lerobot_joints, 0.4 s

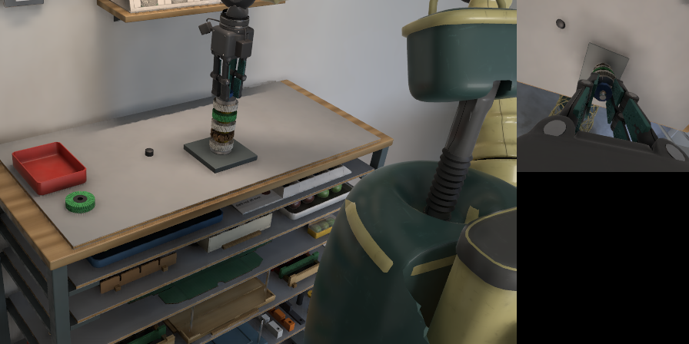R joints 144 13 54 96 -38 -74 40, 670 67 185, 1 0 -100, 28 -96 1, 25. Torso joints 454. Camera -475 659 756, 73 -45 -52, -46 -88 12
{"j1.pos": 143.8, "j2.pos": 13.2, "j3.pos": 53.5, "j4.pos": 95.7, "j5.pos": -38.0, "j6.pos": -73.6, "j7.pos": 40.3, "grip.pos": 22, "t1.pos": 454.5}

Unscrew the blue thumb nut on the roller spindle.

{"j1.pos": 138.9, "j2.pos": 16.3, "j3.pos": 60.4, "j4.pos": 95.6, "j5.pos": -44.1, "j6.pos": -78.0, "j7.pos": 12.3, "grip.pos": 0, "t1.pos": 455.9}
